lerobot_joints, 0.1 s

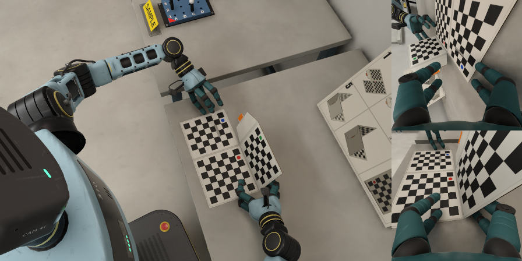R joints 28 38 -56 96 85 -37 37, 463 -7 30, 23 80 -55, 97 -26 2, 58, tips 19 -37 131, 19 37 131, -19 36 131, -19 -37 131. L joints 9 48 -12 78 110 -74 -91, 469 277 47, 21 -84 -51, -12 49 -86, 61, tips 18 40 131, 19 -37 131, -19 -37 131, -19 37 131. Torso joints 767. Base. Camera 236 -164 938, 15 40 -91, 89 -45 -4
{"right_j1.pos": 27.6, "right_j2.pos": 38.0, "right_j3.pos": -56.1, "right_j4.pos": 95.9, "right_j5.pos": 84.8, "right_j6.pos": -37.1, "right_j7.pos": 37.4, "right_grip.pos": 52, "right_thumb_x.pos": 18.6, "right_thumb_y.pos": -36.7, "right_thumb_z.pos": 131.3, "right_index_x.pos": 18.6, "right_index_y.pos": 37.1, "right_index_z.pos": 131.2, "right_middle_x.pos": -18.6, "right_middle_y.pos": 36.5, "right_middle_z.pos": 131.1, "right_ring_x.pos": -18.6, "right_ring_y.pos": -37.0, "right_ring_z.pos": 131.2, "left_j1.pos": 8.5, "left_j2.pos": 47.8, "left_j3.pos": -12.4, "left_j4.pos": 78.0, "left_j5.pos": 109.7, "left_j6.pos": -74.2, "left_j7.pos": -91.0, "left_grip.pos": 54, "left_thumb_x.pos": 18.2, "left_thumb_y.pos": 40.4, "left_thumb_z.pos": 131.0, "left_index_x.pos": 18.6, "left_index_y.pos": -36.5, "left_index_z.pos": 131.4, "left_middle_x.pos": -18.6, "left_middle_y.pos": -36.8, "left_middle_z.pos": 131.1, "left_ring_x.pos": -18.6, "left_ring_y.pos": 37.0, "left_ring_z.pos": 131.0, "t1.pos": 766.7, "forward.pos": 0.0, "left.pos": 0.0, "turn_left.pos": 0.0}

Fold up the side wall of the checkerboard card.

{"right_j1.pos": 27.1, "right_j2.pos": 37.4, "right_j3.pos": -56.6, "right_j4.pos": 95.2, "right_j5.pos": 83.1, "right_j6.pos": -35.5, "right_j7.pos": 37.0, "right_grip.pos": 50, "right_thumb_x.pos": 18.6, "right_thumb_y.pos": -36.9, "right_thumb_z.pos": 131.3, "right_index_x.pos": 18.6, "right_index_y.pos": 35.2, "right_index_z.pos": 131.4, "right_middle_x.pos": -18.6, "right_middle_y.pos": 37.3, "right_middle_z.pos": 130.7, "right_ring_x.pos": -18.6, "right_ring_y.pos": -36.6, "right_ring_z.pos": 132.2, "left_j1.pos": 9.7, "left_j2.pos": 47.4, "left_j3.pos": -12.3, "left_j4.pos": 75.3, "left_j5.pos": 110.3, "left_j6.pos": -75.6, "left_j7.pos": -92.4, "left_grip.pos": 52, "left_thumb_x.pos": 18.7, "left_thumb_y.pos": 37.6, "left_thumb_z.pos": 131.2, "left_index_x.pos": 18.6, "left_index_y.pos": -36.9, "left_index_z.pos": 131.4, "left_middle_x.pos": -18.6, "left_middle_y.pos": -36.9, "left_middle_z.pos": 131.4, "left_ring_x.pos": -18.6, "left_ring_y.pos": 37.7, "left_ring_z.pos": 131.0, "t1.pos": 765.9, "forward.pos": -0.1, "left.pos": -0.2, "turn_left.pos": 0.0}
